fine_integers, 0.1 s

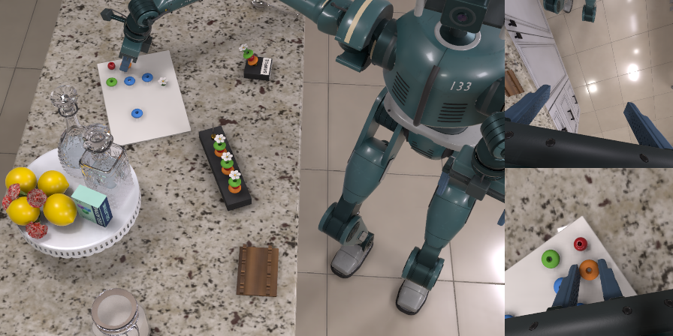R 302 -767 31, 15 -31 -94, -90 -44 0, 28. L 434 206 353, 0 0 -100, 0 100 0, 110. Base. Camera 1266 259 1526, -48 -31 -83, -55 84 0
30185,-76703,3067,24808,-15515,4401,2758,43419,20632,35324,11,-31414,0,11000,0,0,0

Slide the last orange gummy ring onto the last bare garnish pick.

30124,-76686,4930,24793,-15520,4402,1956,43404,20668,35332,11,-31417,5,11000,3,0,-1
